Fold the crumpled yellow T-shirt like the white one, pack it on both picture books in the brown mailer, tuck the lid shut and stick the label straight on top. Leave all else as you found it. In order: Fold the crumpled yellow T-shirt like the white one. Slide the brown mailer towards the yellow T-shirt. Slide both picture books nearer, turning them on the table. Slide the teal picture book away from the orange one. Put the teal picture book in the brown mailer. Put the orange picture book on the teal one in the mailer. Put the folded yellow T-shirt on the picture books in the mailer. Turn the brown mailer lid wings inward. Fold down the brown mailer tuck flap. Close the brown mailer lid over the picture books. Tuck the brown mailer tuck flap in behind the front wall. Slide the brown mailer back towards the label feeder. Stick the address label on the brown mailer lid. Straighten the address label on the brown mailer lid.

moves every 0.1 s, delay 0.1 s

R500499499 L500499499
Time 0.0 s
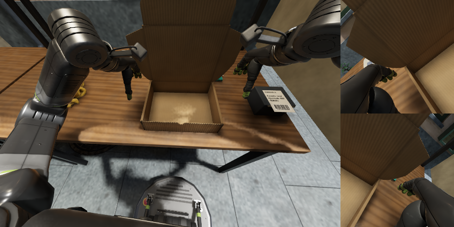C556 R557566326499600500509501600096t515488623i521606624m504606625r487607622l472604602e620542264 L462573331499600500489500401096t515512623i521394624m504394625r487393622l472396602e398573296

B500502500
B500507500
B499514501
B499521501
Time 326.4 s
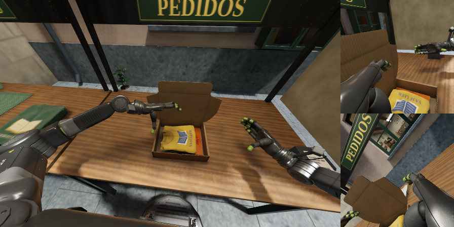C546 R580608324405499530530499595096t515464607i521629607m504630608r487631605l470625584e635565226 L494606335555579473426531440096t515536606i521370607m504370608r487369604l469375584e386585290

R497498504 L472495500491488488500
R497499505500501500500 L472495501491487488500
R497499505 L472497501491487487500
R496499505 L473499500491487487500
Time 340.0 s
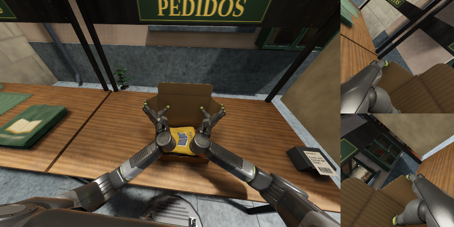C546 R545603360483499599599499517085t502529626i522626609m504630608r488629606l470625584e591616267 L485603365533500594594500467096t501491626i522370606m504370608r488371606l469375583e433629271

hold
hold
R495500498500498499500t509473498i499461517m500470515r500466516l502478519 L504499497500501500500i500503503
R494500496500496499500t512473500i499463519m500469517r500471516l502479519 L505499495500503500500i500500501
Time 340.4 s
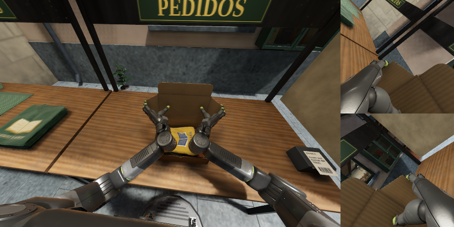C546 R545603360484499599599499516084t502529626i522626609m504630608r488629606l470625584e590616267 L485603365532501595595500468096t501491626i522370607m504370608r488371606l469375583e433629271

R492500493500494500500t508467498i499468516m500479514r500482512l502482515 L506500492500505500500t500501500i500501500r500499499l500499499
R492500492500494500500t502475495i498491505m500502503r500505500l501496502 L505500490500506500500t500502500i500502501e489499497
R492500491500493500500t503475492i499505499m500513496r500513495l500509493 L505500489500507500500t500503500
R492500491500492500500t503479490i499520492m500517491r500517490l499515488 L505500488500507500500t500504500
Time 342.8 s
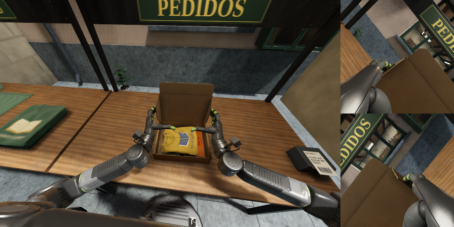C546 R534603340426499567567499574096t515464606i521630607m504632607r488631604l469625583e618601250 L493603344583501555555501417096t515536606i520371608m504369608r488369604l469375583e398619264

R496499498501490500500i500497502 L504499497500511500500
R496499499500491500500i500497502 L504499498500510500500
R496498500500493499500m500496503 L503499498500508500500
R497498501500495499500 L503499499500506500500i501503502m501502501
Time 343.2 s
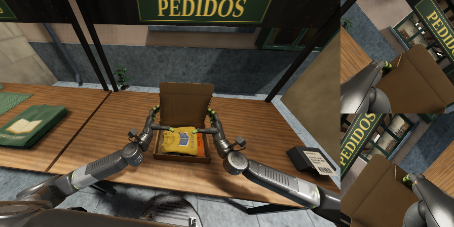C546 R533604339418499558558499582096t515464606i521629608m504631607r488631604l469625583e620597248 L494603342590501544544501410096t515536606i521371608m504369608r488369604l469375583e394615265

R498498501500497500500i500499501 L502499499
Ri500501499m500495503 Li501502502
Ri500502499 Li501502501m500502501
Li500502501
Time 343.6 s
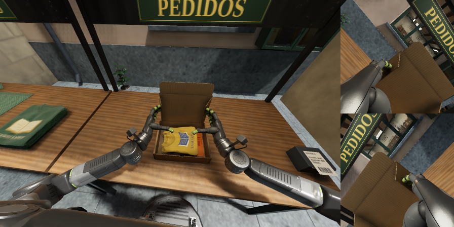C546 R532603338416499554554499584096t515464606i521628608m504631608r488631604l469625583e621596248 L495603342592501540540501408096t515536606i522371608m505369608r488369604l469375583e392613265

Ri500502499 Lm500503501
L502499499
R499499501500498500500 L503499499500502500500m499503501
R500499500500497500500 L505499498500504500500m499503502
R501499500501496500500m500496502 L507500498500505500500i500501501
R501500500501495500500 L508500499500505500500
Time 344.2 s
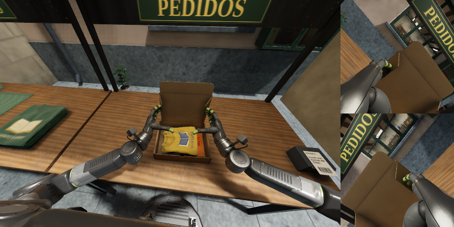C546 R532603338415499553553499585096t515464606i521630607m504629609r488631604l469625583e622596248 L495603342592501539539501408096t515536606i521371607m504369607r488369604l469375583e392613266

R499500501500495500500 L508500499500505500500
R497500502500495500500m500498501 L508500500500505500500i499500500m500504503
R496499503500496500500m500499500 L507500500500505499500i500499499m500505503
R495499503500496500500 L506500501499504499500
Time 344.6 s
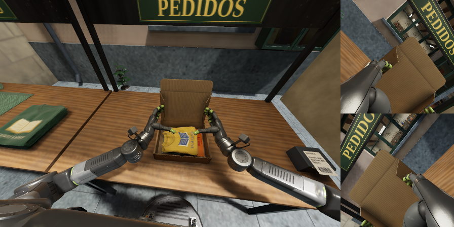C546 R532603338412499548548498588096t515464606i521630607m504629609r488631604l469625583e622595248 L498603341594501534534501406096t515536606i521372608m504369607r488369604l469375583e392613268

R495498502m500502499 L504499501499503500500i500499499m500501500
R496499501500498500500m500503499r500498501 L503499501m500498499r499502502
L501499501500502500500m500497498
R500499499r500497502 L498499500r499503503
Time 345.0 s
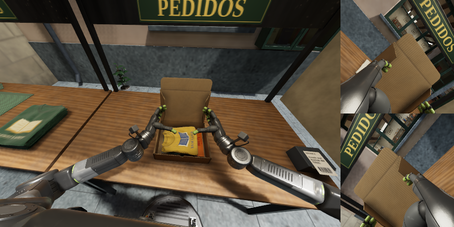C546 R530603339411499545545498589096t515464606i521630607m504629609r487633603l469625583e622595249 L500603341595501530530500405096t515536606i521371607m504372609r488367602l469375583e393612269

R504499498r500496503 L494499499
R510499496 L489499499r499503503
R516499494 L484499499
R520499493r500497502 L480499498r499502502
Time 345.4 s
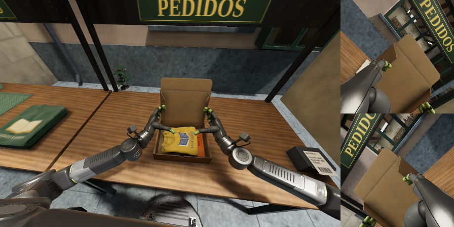C546 R532603338411499545545498589096t515464606i521630607m504630609r487631604l469625583e623594247 L498603341595501530530500405096t515536606i521371607m504370608r488369605l469375583e391611268

R521499494 L478499497
R521500496 L478499498m500499500r499500500
R522500497r500501499 L478500500
R521501498r500502499 L480500502r500500499
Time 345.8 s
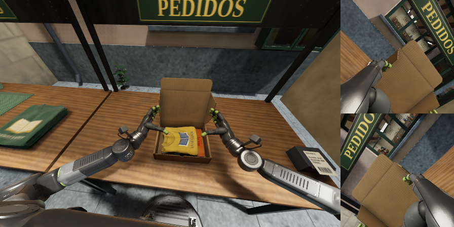C546 R540603336410499545545498589096t515464606i521630607m504630609r488629606l469625583e626590241 L490603340596501530530500404096t515536606i521371607m504370608r487371606l469375583e385607264

R519500498 L482500502r501500499
R515500499 L485500502r501499499
R511499499 L488500502
R507499500e503493498 L492500501
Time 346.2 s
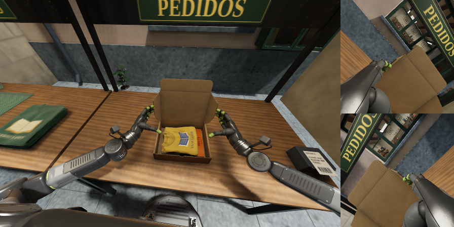C546 R547603335410499545545498590096t515464606i521630607m504630609r487631605l469625583e629587237 L483603340596501529529500404096t515536606i521371607m504369608r487370605l469375583e381604260

hold
hold
hold
hold
